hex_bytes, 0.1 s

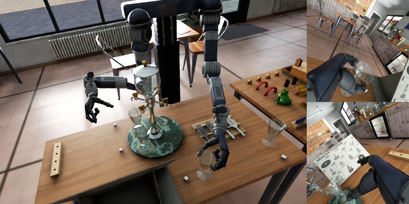R -306 565 687, 78 37 -50, -54 0 -84, 96, tips 15 -11 124, 24 104 125, 6 104 125, -10 40 66, -22 39 59. L 151 662 451, -78 38 -49, -53 0 85, 63, tips 15 -9 125, 23 -93 127, 6 -80 126, -10 -41 58, -21 -40 52. Base. Camera 765, -6 61 79, 99 10 0

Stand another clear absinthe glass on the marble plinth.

800800800800800800000800800800800800800800800800800800800800800800800800800800800800856800800800800800800800800800800800800800800800800800800
